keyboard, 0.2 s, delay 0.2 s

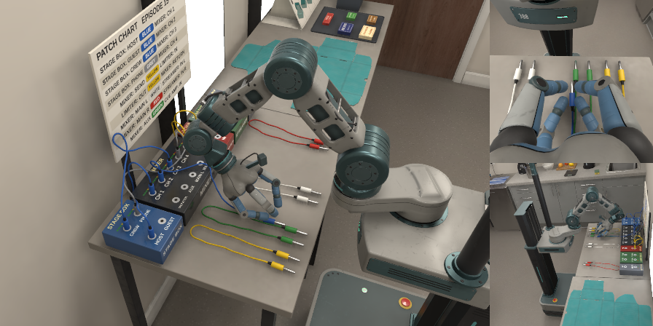R 78 855 741, 67 71 -23, -71 50 -50, 24, tips 0 -22 158, 22 0 157, 0 22 157, -22 0 157. Base. Camera 1758, 1 68 73, 100 -2 0

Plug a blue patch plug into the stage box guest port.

> d1 f3 s1 x2 thumb 0 1 0 index -1 0 0 middle 0 -2 0 ring 1 0 0
